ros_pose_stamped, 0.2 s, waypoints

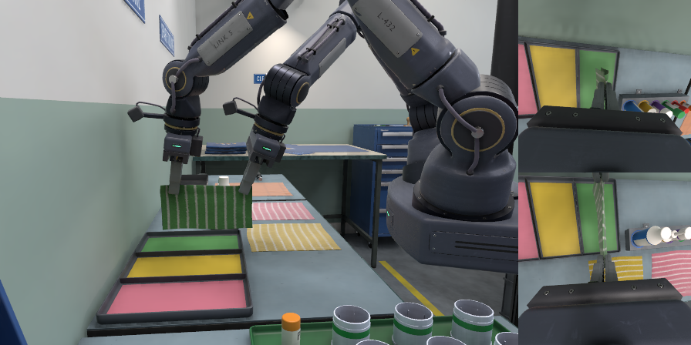R 468 146 131, 39 -3 -92, 37 -91 19, 2. L 605 196 132, 21 -12 -97, 37 -91 20, 2. Base. Camera 213 890 291, 29 -94 -16, -96 -29 0
right_pose: {position: {x: 0.4682, y: 0.1460, z: 0.1310}, orientation: {x: 0.958, y: 0.205, z: 0.191, w: 0.059}}
right_gripper: {position: 0.0023}
left_pose: {position: {x: 0.6052, y: 0.1956, z: 0.1316}, orientation: {x: 0.972, y: 0.197, z: 0.093, w: 0.082}}
left_gripper: {position: 0.0022}
base: {forward: 0.0000, left: 0.0000, turn_left: 0.000}

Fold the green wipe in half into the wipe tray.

right_pose: {position: {x: 0.4921, y: 0.1312, z: 0.1288}, orientation: {x: 0.954, y: 0.213, z: 0.193, w: 0.082}}
right_gripper: {position: 0.0000}
left_pose: {position: {x: 0.6262, y: 0.1842, z: 0.1289}, orientation: {x: 0.968, y: 0.207, z: 0.100, w: 0.103}}
left_gripper: {position: 0.0029}
base: {forward: -0.0001, left: 0.0000, turn_left: 0.000}
